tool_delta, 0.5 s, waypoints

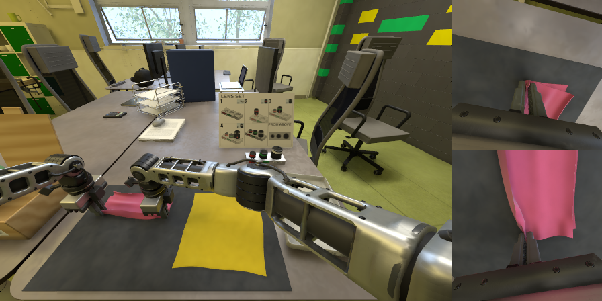R -210 482 308, -1 100 -1, 1 1 100, 3. L -437 482 319, 0 100 0, 2 0 100, 8. Base. Camera 498, 0 58 82, 100 0 0

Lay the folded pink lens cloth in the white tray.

R498508493499499501497 L500506493500500501500 B500500500
